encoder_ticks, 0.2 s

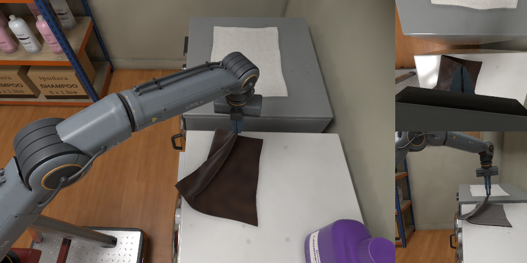R joints -36 48 53 -1 72 -45, 723 457 937, 11 5 -99, 98 -16 10, 4. Torso joints 522. Camera 619 6 1659, -3 52 -86, 100 3 -2
1643,2598,2652,2033,2865,1538,4,522

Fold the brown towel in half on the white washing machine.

1665,2677,2546,2037,2871,1515,0,522
